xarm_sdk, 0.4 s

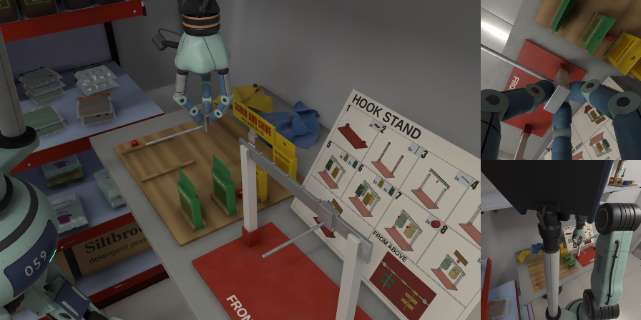R 394 170 298, -4 -1 -100, 70 71 -4, 12, tips 0 -15 147, 11 7 147, -11 8 146. Base. Camera 641 -471 672, -23 78 -58, 97 25 -4
arm.set_servo_cartesian([393.8, 169.8, 298.5, -177.9, -1.1, 135.4])
arm.set_gripper_position(73)
arm.move_thumb(0.0, -15.5, 146.7)
arm.move_index(11.5, 7.5, 146.9)
arm.move_middle(-10.7, 7.7, 146.0)
base.move(0.0, 0.0, 0.0)

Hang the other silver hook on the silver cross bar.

arm.set_servo_cartesian([475.9, 115.6, 302.5, -177.6, -0.6, 135.4])
arm.set_gripper_position(3)
arm.move_thumb(0.0, -2.6, 140.4)
arm.move_index(6.0, -1.7, 142.7)
arm.move_middle(-6.5, -0.6, 142.6)
